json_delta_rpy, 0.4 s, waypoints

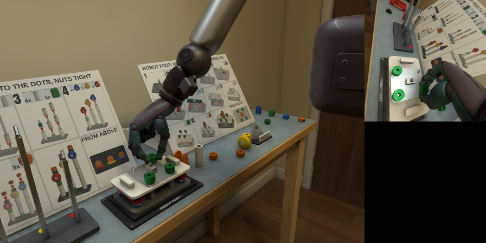R 490 106 76, -2 1 -100, 59 81 -1, 13, tips 11 31 124, 23 57 124, 6 61 125, -10 42 56, -22 42 51. Base. Camera 53 396 329, 71 -63 -31, -68 -73 -6

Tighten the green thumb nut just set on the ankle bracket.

{"arm": {"position": {"x": 3.8, "y": -1.3, "z": 1.7}, "rotation": {"roll": -0.4, "pitch": -1.1, "yaw": -56.1}, "grip": 0.00, "thumb": {"thumb_x": 7.1, "thumb_y": 17.5, "thumb_z": -5.5}, "index": {"index_x": -1.1, "index_y": -4.3, "index_z": -1.5}, "middle": {"middle_x": -0.6, "middle_y": -8.9, "middle_z": -3.0}, "ring": {"ring_x": 0.0, "ring_y": 1.0, "ring_z": -0.5}, "little": {"little_x": 0.4, "little_y": 0.0, "little_z": -0.1}}, "base": {"forward": 0.0, "left": 0.1, "turn_left": 0.0}}
